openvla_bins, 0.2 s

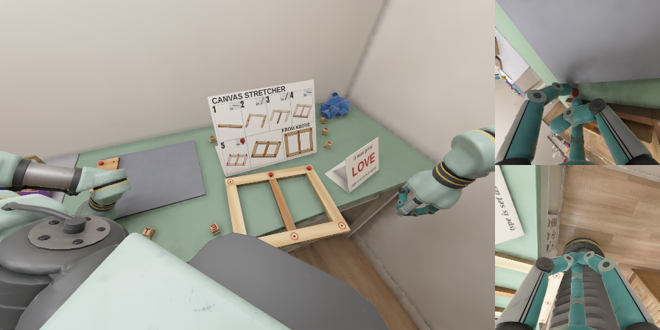R 438 128 508, 0 66 75, 2 75 -66, 0, tips 0 -6 146, 4 3 147, -5 2 147. L -492 204 565, -61 66 44, 73 25 64, 26, tips 0 -28 102, 15 -9 147, -14 -9 147. Base. Head 27 48. Camera 1420, 0 -67 -75

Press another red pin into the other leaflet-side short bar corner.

128 128 128 128 128 128 86 128 128 128 128 128 128 128 128 128 128 128 128 128 128 128 47 128 128 129 128 129 129 126 129 128 128 128 128 128 128
